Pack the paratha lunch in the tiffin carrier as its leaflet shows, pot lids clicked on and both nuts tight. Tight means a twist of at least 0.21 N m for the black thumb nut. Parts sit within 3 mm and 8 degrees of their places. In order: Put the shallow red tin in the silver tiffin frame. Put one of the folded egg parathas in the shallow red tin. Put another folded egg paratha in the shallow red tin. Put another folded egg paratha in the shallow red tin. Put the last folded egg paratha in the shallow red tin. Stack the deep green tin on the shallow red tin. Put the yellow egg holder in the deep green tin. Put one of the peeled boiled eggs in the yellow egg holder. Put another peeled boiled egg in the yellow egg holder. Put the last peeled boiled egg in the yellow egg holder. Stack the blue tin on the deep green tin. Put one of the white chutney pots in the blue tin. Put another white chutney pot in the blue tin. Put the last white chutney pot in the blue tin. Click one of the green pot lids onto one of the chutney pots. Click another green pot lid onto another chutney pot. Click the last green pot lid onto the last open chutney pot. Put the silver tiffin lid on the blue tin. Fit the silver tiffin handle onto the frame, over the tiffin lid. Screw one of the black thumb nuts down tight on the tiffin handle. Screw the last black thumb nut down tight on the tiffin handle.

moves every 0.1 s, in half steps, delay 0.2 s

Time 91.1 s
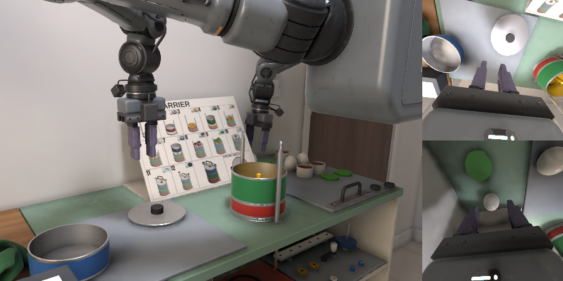C513 R543587584489599491560499420062e608483555 L462558453501600500581499559028e446471385

R492544497500500500497e486532498
R489542496e483528496 Le500500500
R493538497500500500497e485524494
R494528501
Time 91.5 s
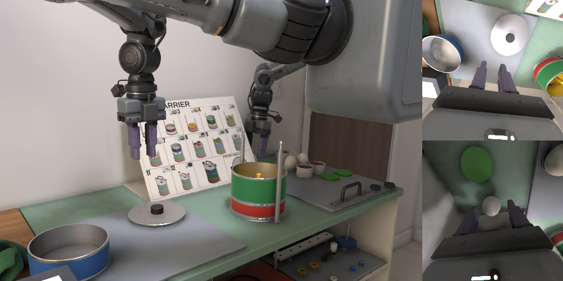C513 R541595583489599491560499420065e605490555 L462558453501600500581499559028e446471385

R498522500
R498508500
R500502500502500500497
R500500500
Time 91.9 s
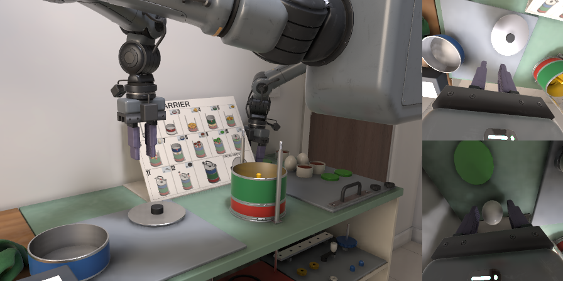C513 R540601583489599491560499420062e603493554 L463558453501600500581499559028e446471385

hold
hold
hold
R500500500500500500497
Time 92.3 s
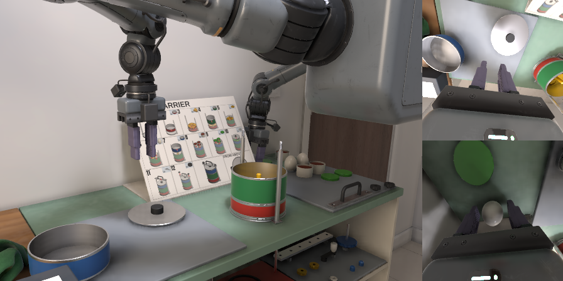C513 R540601583489599491560500420061e603493554 L462558453501600500581499559028e446471385

hold
R500500500500500500497
hold
R500500500500500500497
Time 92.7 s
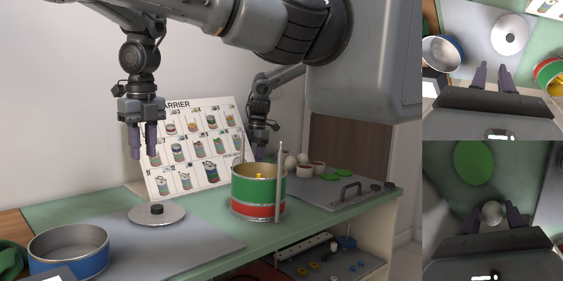C513 R540601583489599491560500420053e603493554 L462558453501600500581499559028e446471385

hold
R500500500500500500497
hold
R500500500500500500497
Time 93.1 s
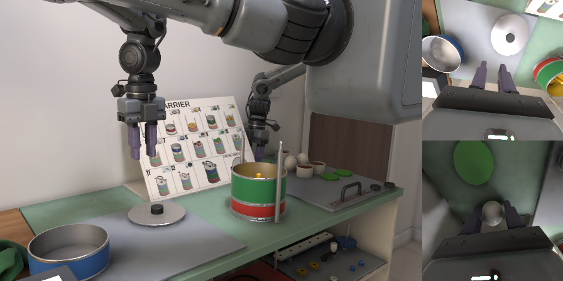C513 R540601583489599491560500420047e603493554 L462558453501600500581499559028e446471385

hold
R500500500500500500497
hold
R500500500500500500497
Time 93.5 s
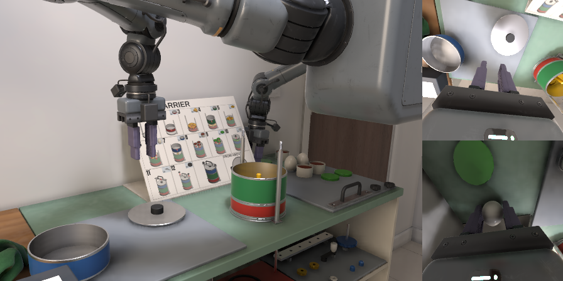C513 R540601583489599491560500420042e603493554 L462558453501600500581499559028e446471385

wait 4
R502488502
R502474502
R505462503
R507454503
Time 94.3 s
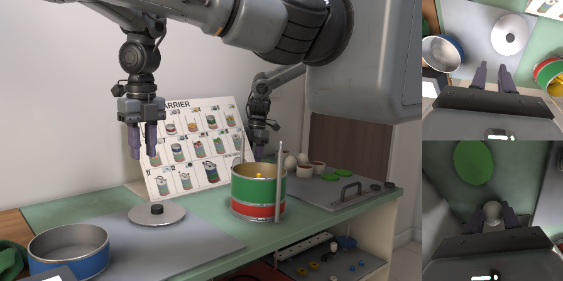C513 R540599583489599491560500420042e604491554 L462558453501600500581499559028e446471385

R512446496
R518442485498502500500
R530446467
R539452450500502500500
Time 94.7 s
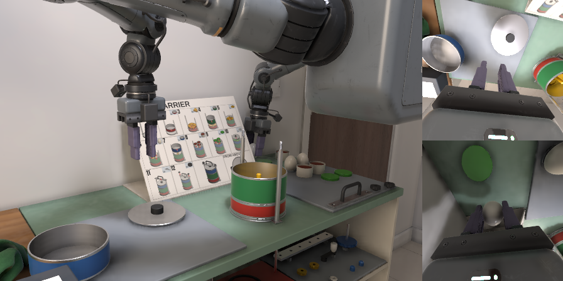C513 R542588582489599492560500420042e610484556 L462558453501600500581499559028e446471385

R543458437500504500500e569466504
R542462431
R536466428498502500500
R531474425498504498500
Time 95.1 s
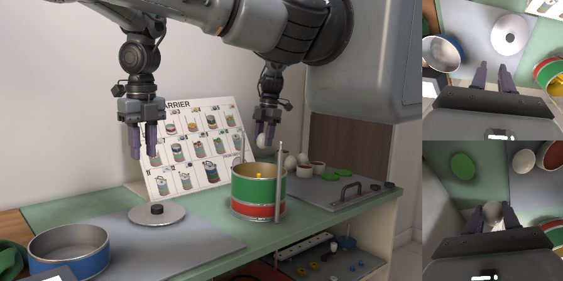C513 R551578571488599492558500418042e626477557 L463557453501600500581499559028e446470385

R525482420500504498500
R516486417500504500500
R511490413498504500500e514492498
R510492414498504500500e502492498
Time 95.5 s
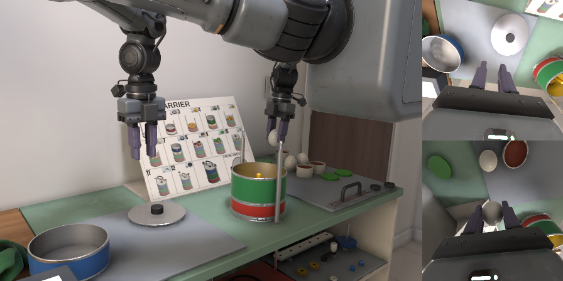C513 R557573553488599492555500417042e634476556 L462558453501600500581499559028e446470385

R510492414500504500500e496496499
R510492414500504500500e490498499
R509494412498504498500e482498501
R507494412498504498500e472496502
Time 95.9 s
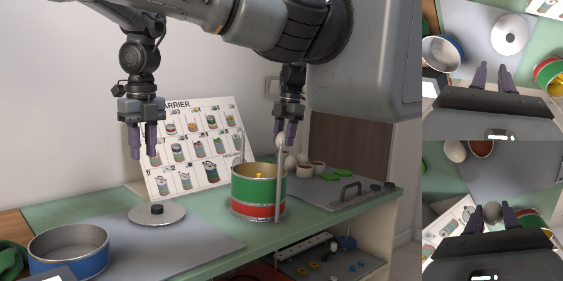C513 R559571534488599493552500415042e634474556 L462558453501600500581499559028e446471385

R503492413500504500500e460494502
R499492411500504500500e447494500
R491496412498504500500e431494496
R478496418498504500500
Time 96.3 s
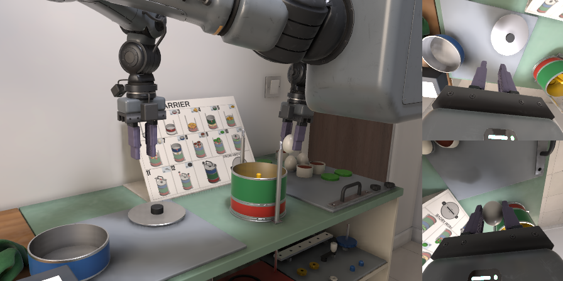C513 R561569514488599493549500413042e625473556 L462558453501600500581499559028e446471385

R455496430
R439500440
R430498448
R427498454e410496467
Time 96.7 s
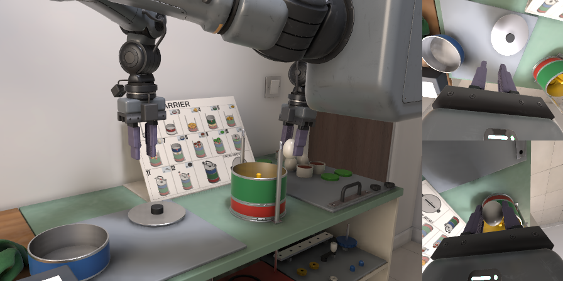C513 R554568497488599493548500412042e604473553 L462558453501600500581499559028e446470385

R427500460e420496463
R430500466
R441500468
R450500473
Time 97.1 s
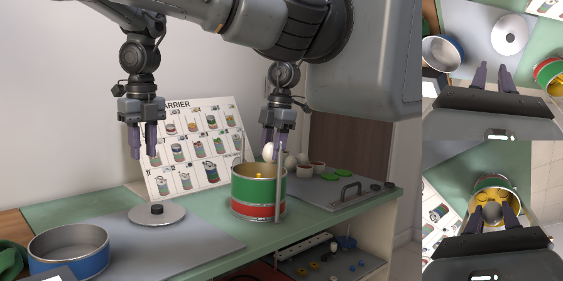C513 R537569487488599493548499412042e586473546 L462558453501600500581499559028e446471385

R458500478
R467502483
R480506489
R491510495
